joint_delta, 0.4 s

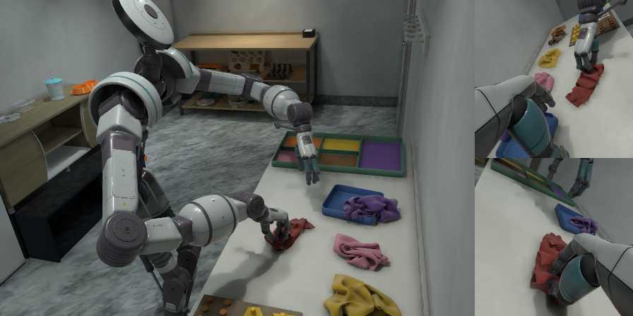R joints 47 62 -62 120 -132 41 -169, 526 -178 29, 3 4 -100, 68 73 5, 2, tips 22 50 151, 30 73 154, 6 72 154. L joints 72 51 -69 111 75 -55 -11, 620 99 151, 1 0 -100, -42 91 0, 89, tips 21 -3 153, 30 -113 155, 5 -113 154. Torso joints 530. Base. Camera 716 -1452 1024, -21 87 -45, 98 20 -7

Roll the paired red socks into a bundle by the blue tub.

R539489506515531568505498t503524490i499480492m500492496 L500500500499500500500501t500500500i500500500m500500500 B500500500
